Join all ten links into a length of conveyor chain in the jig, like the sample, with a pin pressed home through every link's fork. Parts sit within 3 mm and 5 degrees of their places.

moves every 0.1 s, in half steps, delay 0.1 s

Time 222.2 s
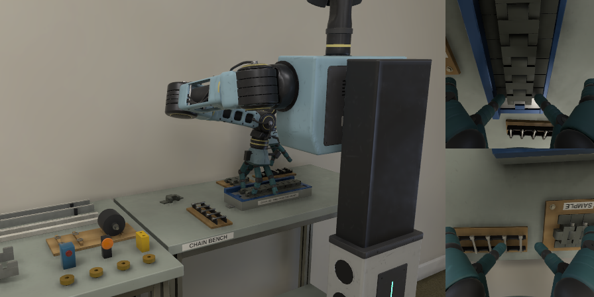C513 R543608647500600499413499450112t519408615i519592615m481532632r481470631e616543626 L525612587489599495551502414112t519592615i519409615m481469631r481532632e472537546

hold
L499494497m500499500
L499486497m500499500
L499484497
L501484498
L499480497
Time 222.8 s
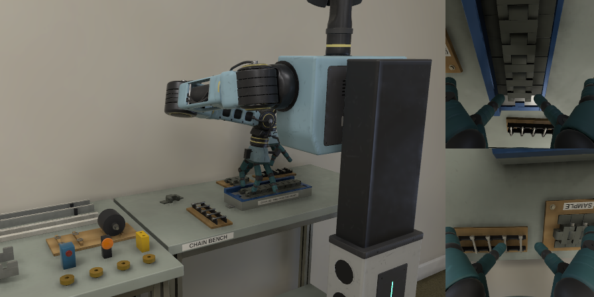C513 R543608647500600499413499450112t519408615i519592615m481532632r481470631e616543626 L525610587489599496551502414112t519592615i519409615m481468631r481531631e472536546

L496474498
L489466499
L481464501500498500500
L469466503501484498500
L460474503502470496500
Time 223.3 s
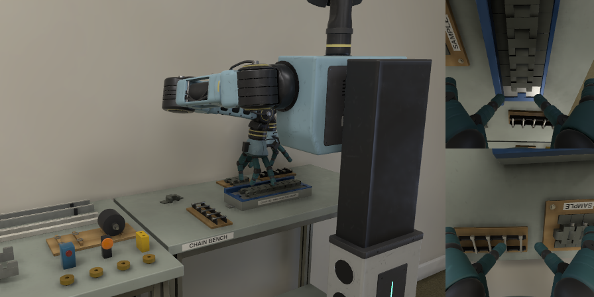C513 R543608647500600499413499450112t519408615i519592615m481532632r481470631e616543626 L523604588489599496552502414112t519592615i519409615m481468631r481531631e470533545

L451482503504458497500
L449488502504454497500
L446492503504454497500
L448494503504454497500
L448496503504454497500
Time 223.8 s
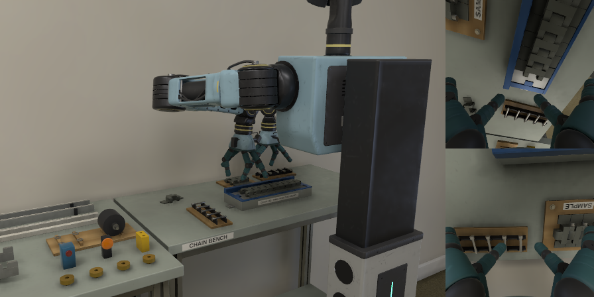C513 R543608647500600499413499450112t519408615i519592615m481532632r481470631e616543626 L513601589493600495575502434112t519592615i519409615m481468631r481531631e464532538

L446498503504454497500
L446500503504454497500
L446500503505454498500
L448500503505454498500
L449502502505454498500
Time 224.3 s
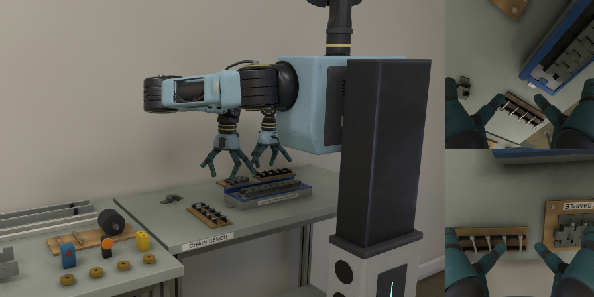C513 R543608647500600499413499450112t519408615i519592615m481532632r481470631e616543626 L502601590497600496592501461112t519592615i519409615m481468631r481531631e460532531

L449504502505454498500
L449504502505454498500
L449504502505454498500
L448502503506454501500
L446504503506454501500
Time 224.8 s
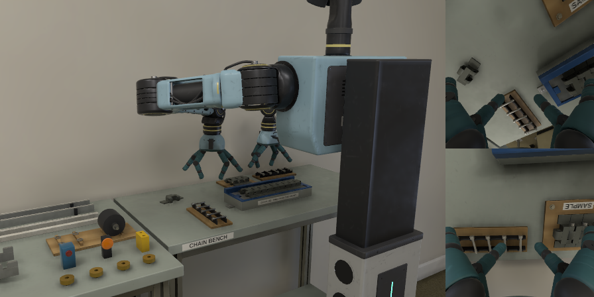C513 R543608647500600499413499450112t519408615i519592615m481532632r481470631e616543626 L490601591500600500600500498112t519592615i519409615m481468631r481531631e457533524

L448504503506454501500
L449506502506454501500
L449508502505454503500
L449508502505456503500
L449508502505454503500
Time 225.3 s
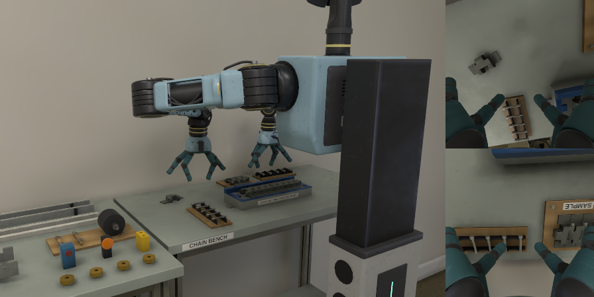C513 R543608647500600499413499450112t519408615i519592615m481532632r481470631e616543626 L478603591498600503595501532112t519592615i519409615m481468631r481531631e455533519

L451508503505454503500
L451510503505454503500
L452512504505454503500
L451514503505456503500
L452514501504468502500
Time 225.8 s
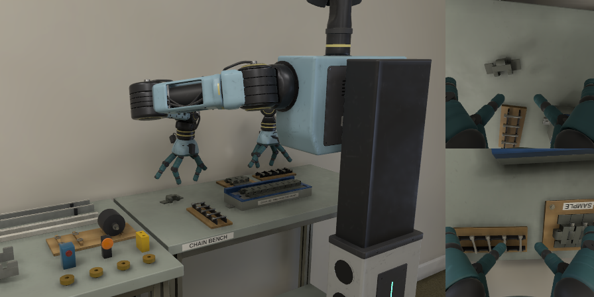C513 R543608647500600499413499450112t519408615i519592615m481532632r481470631e616543626 L467605592495600506578500562112t519592615i519409615m481468631r481531631e454534516

L453516502501482503500
L455520503
L458522502501498503500
L465524501
L475522500502500501500
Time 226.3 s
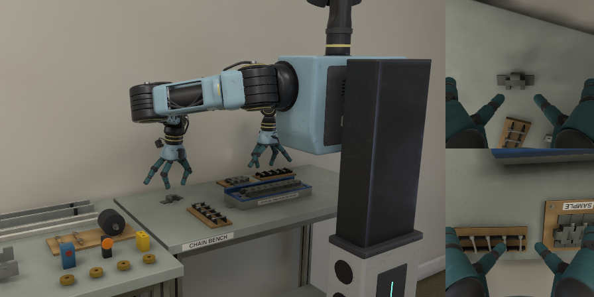C513 R543608647500600499413499450112t519408615i519592615m481532632r481470631e616543626 L457610593493600506570501571112t519592615i519409615m481468631r481531631e454536516

L487518500
L494514499
hold
hold
hold
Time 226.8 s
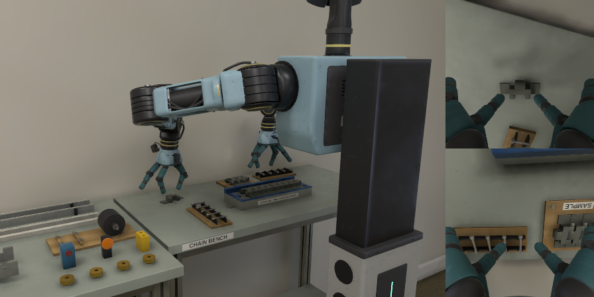C513 R543608647500600499413499450112t519408615i519592615m481532632r481470631e616543626 L454613593493600506570500571112t519592615i519409615m481468631r481531631e455537517

L503498499
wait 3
L503498499
hold
hold
L503502499
L504506497
L504512497
L502518496
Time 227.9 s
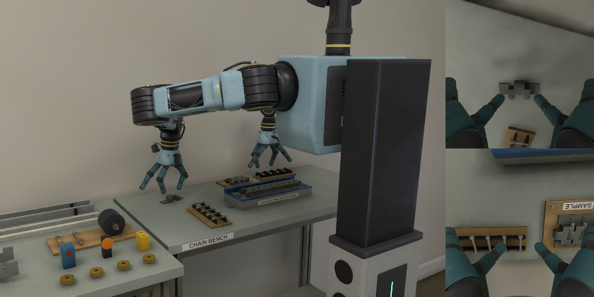C513 R543608647500600499413499450112t519408615i519592615m481532632r481470631e616543626 L454614594493600506570500571112t519592615i519409615m481468631r481531631e455537517

L502520496e504502509
L504522497500498500500
L503518499
L501514498
hold
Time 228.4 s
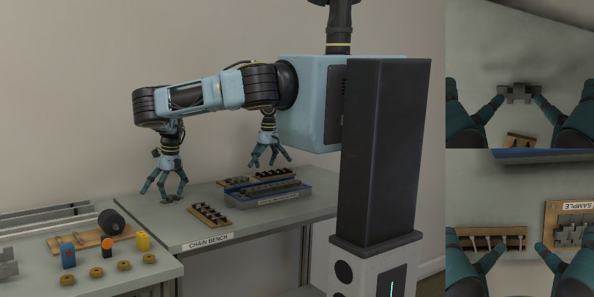C513 R543608647500600499413499450112t519408615i519592615m481532632r481470631e616542626 L455618593493600506570501571112t519592615i519409615m481468631r481531631e455538518

hold
hold
Lm500508500r500492500
Lm500513500r500487500
Lm500513500r500487500
Lm500513499r500487499
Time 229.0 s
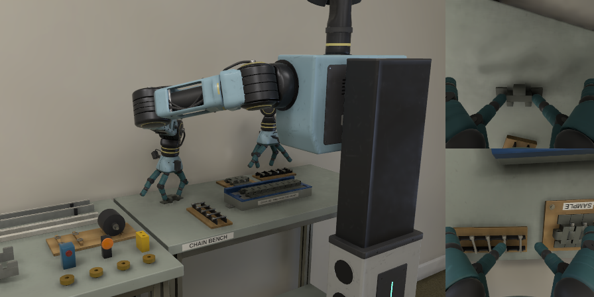C513 R543608647500600499413499450112t519408615i519592615m481532632r481470631e616542626 L454619593493600506570501572112t519592615i519409615m481471631r481528631e456539518

Lm500515499r500485498
Lm500515498
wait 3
L503498499502500501500
L503492499
L501484498
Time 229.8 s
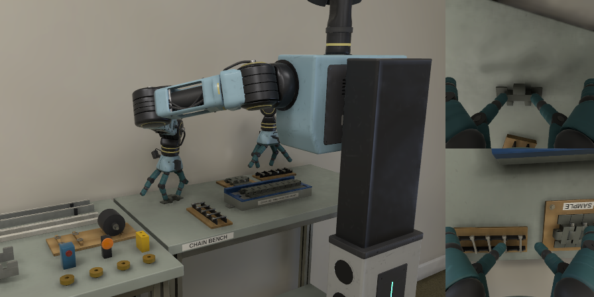C513 R543608647500600499413499450112t519408615i519592615m481532632r481470631e616542626 L455619593493600506570501572112t519592615i519409615m481473634r481525633e455538518

L502472496
L506460497500502500500
L512452495500506500500
L519450494500518500500
L524452493500532500500
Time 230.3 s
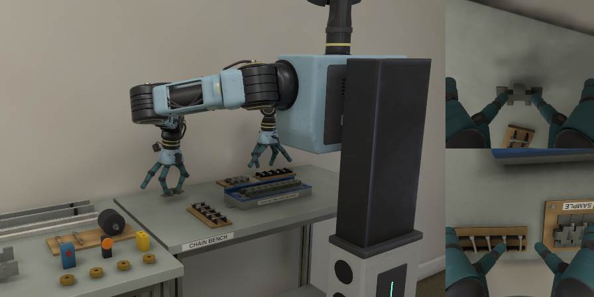C513 R543608647500600499413499450112t519408615i519592615m481532632r481470631e616542626 L456612593493600507571500570112t519592615i519409615m481473634r481526634e454536516

L532456492500540500500
L540460490498544499500
L545466488498546499500
L547472489498546499500
L551478489500546500500
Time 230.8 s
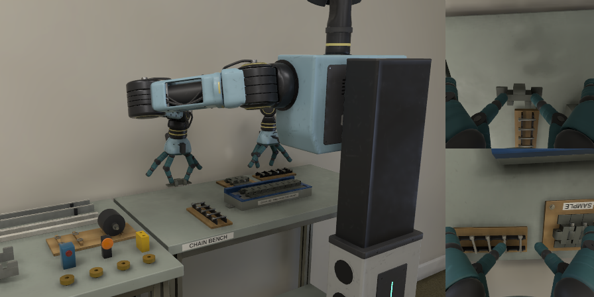C513 R543608647500600499413499450112t519408615i519592615m481532632r481470631e616542626 L463603591495600508589500546112t519592615i519409615m481473634r481526634e453533513

L553482490500546500500
L554484489500546500500
L554486489498546499500
L555488487498544499500
L557492488498546499500
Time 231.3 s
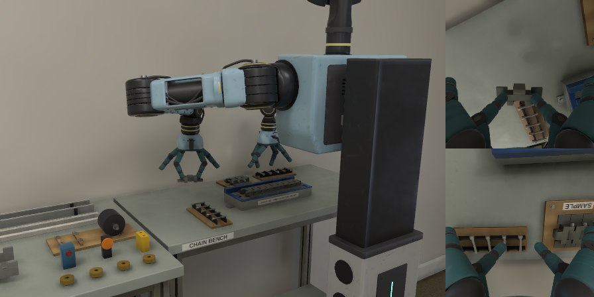C513 R543608647500600499413499450112t519408615i519592615m481532632r481470631e616542626 L474600590498600509599501513112t519592615i519409615m481473634r481526634e453531512

L556494490500546500500
L558494490500546500500
L558496490500544500500
L557496488498544499500
L556498490498544499500e504496518
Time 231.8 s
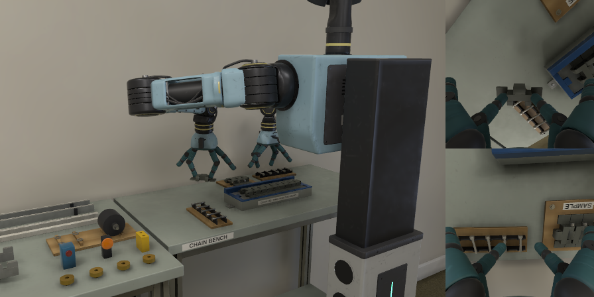C513 R543608647500600499413499450112t519408615i519592615m481532632r481470631e616542626 L486598588501600509598501479112t519592615i519409615m481473634r481526634e453531514

L556498490499546497500e505496521
L557500492501546498500
L555500491500546500500
L555502491500546500500
L558504490500546500500
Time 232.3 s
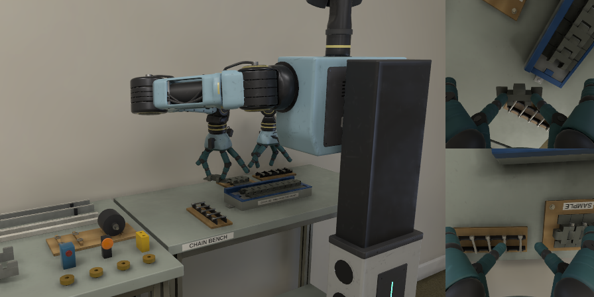C513 R543608647500600499413499450112t519408615i519592615m481532632r481470631e616543626 L497598586504600508587501450112t519592615i519409615m481473634r481526634e454531518

L557506492500546500500
L557506492500546500500
L555508491500544500500
L555510491501542498500
L554514493501532498500
